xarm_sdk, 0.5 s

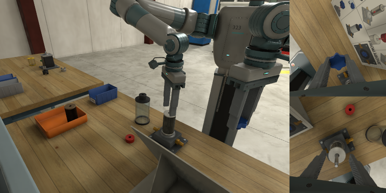R 503 -240 172, 0 0 -100, -78 -63 0, 66. L 626 -3 260, 0 0 -100, 79 -62 0, 40. Base. Camera 1091 -75 536, -80 -38 -46, -44 90 2
right.set_servo_cartesian([502.6, -239.7, 172.2, -180.0, -0.1, -51.0])
right.set_gripper_position(438)
left.set_servo_cartesian([626.2, -3.1, 260.4, 179.9, -0.2, 52.0])
left.set_gripper_position(268)
base.move(0.0, 0.0, 0.0)

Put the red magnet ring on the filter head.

right.set_servo_cartesian([551.8, -330.5, 138.5, -180.1, 0.0, -51.0])
left.set_servo_cartesian([626.5, -3.5, 260.1, 179.9, -0.2, 52.0])
left.set_gripper_position(203)
base.move(0.0, 0.2, 0.0)
